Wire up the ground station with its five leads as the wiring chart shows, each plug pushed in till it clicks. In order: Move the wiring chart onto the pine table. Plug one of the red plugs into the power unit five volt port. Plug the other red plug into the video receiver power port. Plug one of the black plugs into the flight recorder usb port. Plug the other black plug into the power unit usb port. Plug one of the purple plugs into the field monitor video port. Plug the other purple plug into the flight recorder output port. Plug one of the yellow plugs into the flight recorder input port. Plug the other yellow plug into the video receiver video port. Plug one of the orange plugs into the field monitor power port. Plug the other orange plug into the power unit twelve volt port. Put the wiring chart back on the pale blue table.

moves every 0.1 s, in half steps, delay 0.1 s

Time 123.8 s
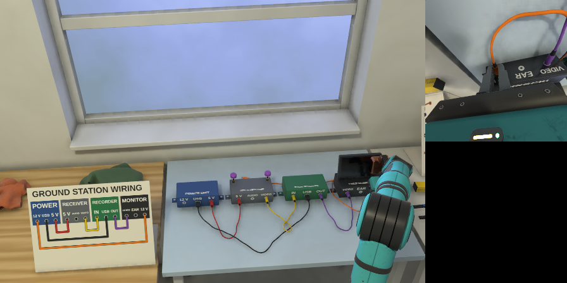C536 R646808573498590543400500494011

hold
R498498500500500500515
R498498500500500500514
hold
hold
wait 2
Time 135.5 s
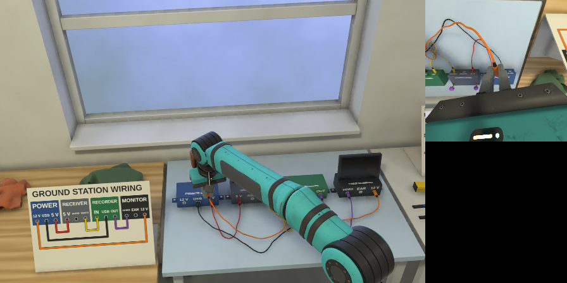C536 R477762523495599516404500473011

R438606543500514500500
R439606544500514500500
R439608549502514500500
R439606554502514502500
R443604560502516502500
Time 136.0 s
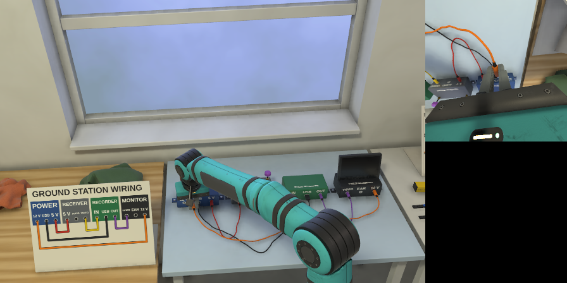C536 R463786534498599517401500483011

R455598572502516502500
R466590578502514500500
R477576578500510500500
R481558569500508500500
R490542553
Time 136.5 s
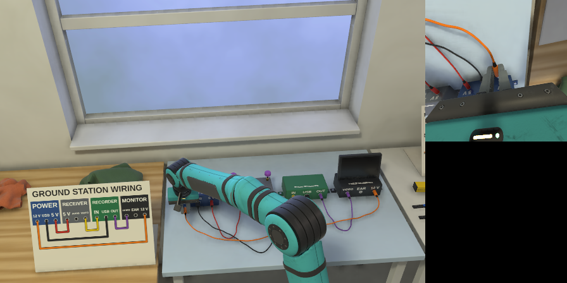C536 R455806551499599516400500493011

R495526538
R501512520
R502502508502500500500
hold
R500496498
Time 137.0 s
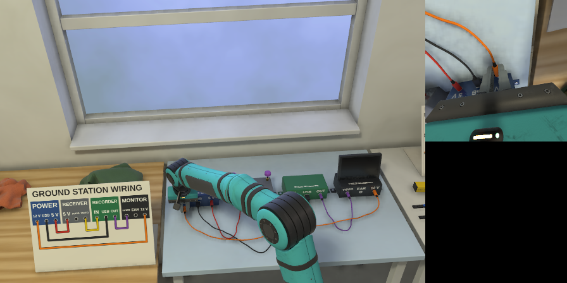C536 R455809556499599517400500494011

hold
hold
R500498500
R500498504498500500500
R500496508
R499496510
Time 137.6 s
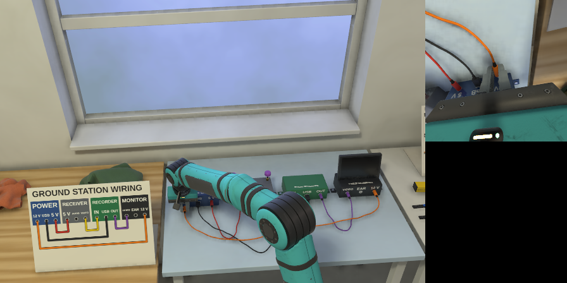C536 R455810557499599516400500494011

R499494512
R499496512
R497498512
R497498510
R497498510
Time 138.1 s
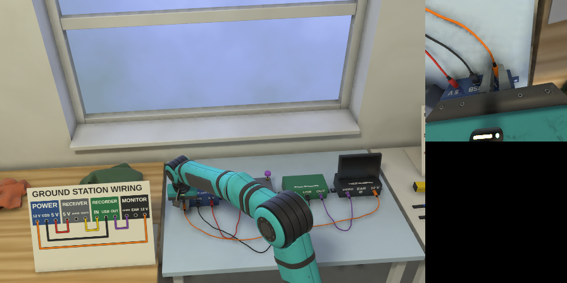C536 R454809560499599516400500494011

R497498510
R497498512
R497498514
R499498512
hold
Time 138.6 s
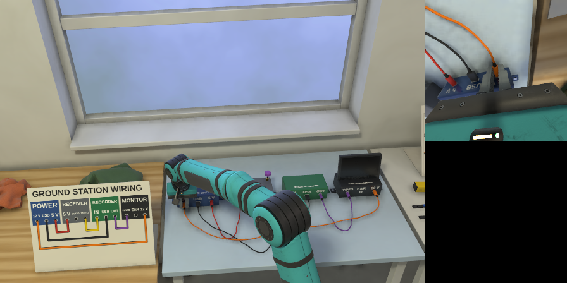C536 R454809562500599516400501494011

R500498502
R498498498
R498498496
hold
R500498496
hold
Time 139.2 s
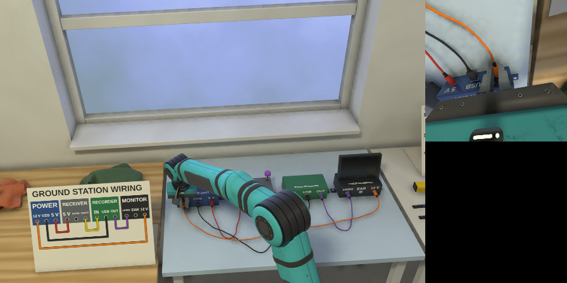C536 R454809562499599517400500494011

hold
R500496498500500500500
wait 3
R500496498500500500514
hold
hold
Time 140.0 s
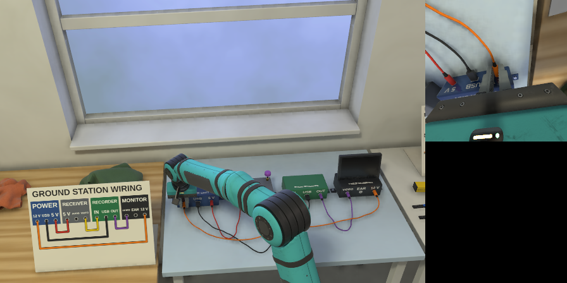C536 R454809562500599516400501494025

hold
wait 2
R503478490500498502500
R503456486500496504519
R497420482502486506500
R489396485505474510500
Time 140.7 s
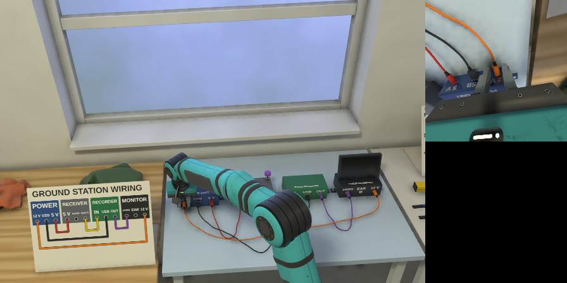C536 R454805561498599516400499493041

R481378488507462515500
R479370489506456517500
R477368493505454517500
R476366496504456518500
R473366497502456518500
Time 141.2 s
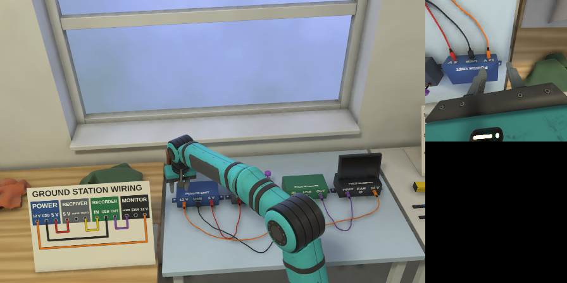C536 R450779559483597517407490464044

R468368493500454520500
R452378484499450520500
R432394473498448522500
R407418462496446522500
R390442453495448522500
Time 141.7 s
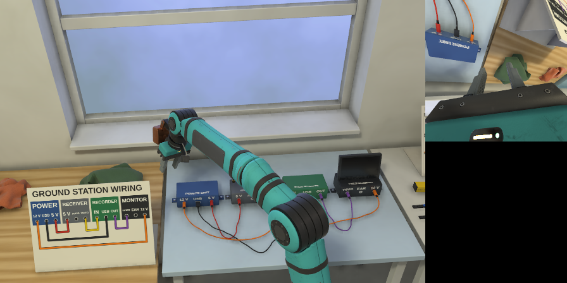C536 R439753556464593507429478433044

R378468452491452520500
R373486452491454518500
R370494454490456517500
R370494454489456516500
R371496452487458515500
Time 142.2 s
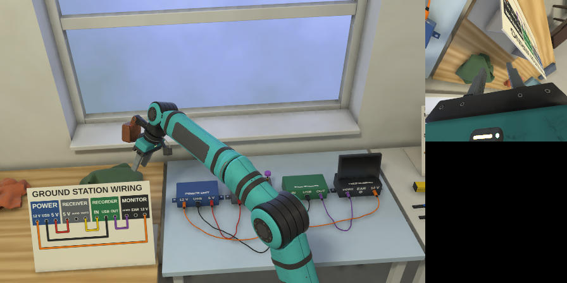C536 R413747546453587487461466414044

R371498449486458514500
R372496445485458513500
R377490447485460512500
R390482455485464509500
R409480464487470508500
